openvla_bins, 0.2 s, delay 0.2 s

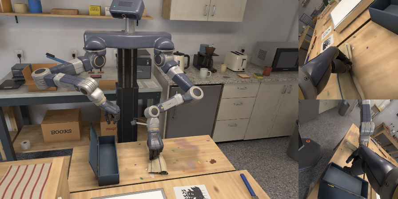R -199 119 1113, -10 90 43, 98 0 22, 4, tips 15 33 125, 16 60 125, 7 44 74, -10 40 66, -22 39 59. L 12 305 1114, -5 90 44, -20 -44 88, 0, tips 12 -40 126, 20 -52 126, 6 -45 63, -10 -43 56, -22 -42 51. Base. Camera 777, 5 -90 -44

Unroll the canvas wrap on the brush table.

128 128 128 128 128 128 10 128 128 128 128 128 128 128 128 128 128 128 128 128 128 128 129 119 124 128 128 128 1 128 128 128 128 128 128 128 128 128 128 128 128 128 128 128 128 128 128
